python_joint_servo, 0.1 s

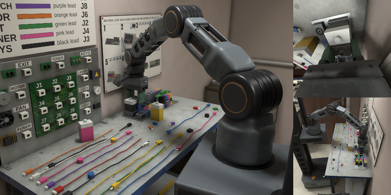R joints 32 53 70 0 57 67, 544 -307 917, 0 0 -100, 98 -17 0, 44. Torso joints 530. Base. Camera 4 690 1301, 42 -85 -32, -90 -44 0
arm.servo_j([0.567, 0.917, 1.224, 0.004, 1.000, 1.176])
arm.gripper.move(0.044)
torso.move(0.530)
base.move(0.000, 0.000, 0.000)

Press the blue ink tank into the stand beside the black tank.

arm.servo_j([0.567, 0.925, 1.222, 0.005, 0.994, 1.175])
arm.gripper.move(0.056)
